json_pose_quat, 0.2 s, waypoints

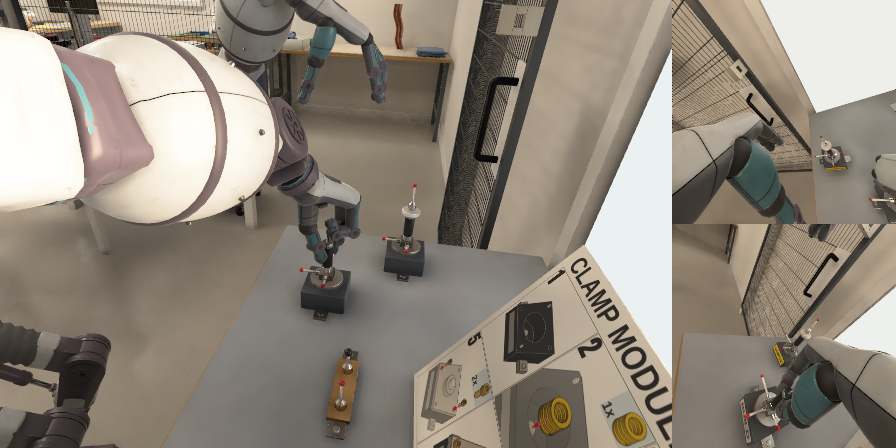R 714 -157 112, 0 0 -100, 93 38 0, 3, tips 18 42 153, 27 74 155, 9 56 88. L 774 14 334, 0 0 -100, -100 0 0, 119, tips 21 14 152, 30 -130 154, 6 -130 154. Base. Camera 582 -694 496, 22 83 -52, 97 -24 3
{"right": {"position": [0.714, -0.157, 0.112], "rotation": [0.000, 0.558, 0.830, -0.001], "gripper": 0.003, "thumb": [0.018, 0.042, 0.153], "index": [0.027, 0.074, 0.155], "middle": [0.009, 0.056, 0.088]}, "left": {"position": [0.774, 0.014, 0.334], "rotation": [0.000, 0.707, -0.707, 0.000], "gripper": 0.119, "thumb": [0.021, 0.014, 0.152], "index": [0.030, -0.130, 0.154], "middle": [0.006, -0.130, 0.154]}, "base": [0.000, 0.000, 0.000]}

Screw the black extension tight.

{"right": {"position": [0.713, -0.157, 0.113], "rotation": [0.001, 0.559, 0.829, -0.001], "gripper": 0.000, "thumb": [0.025, 0.052, 0.150], "index": [0.026, 0.064, 0.152]}, "left": {"position": [0.774, 0.014, 0.335]}}
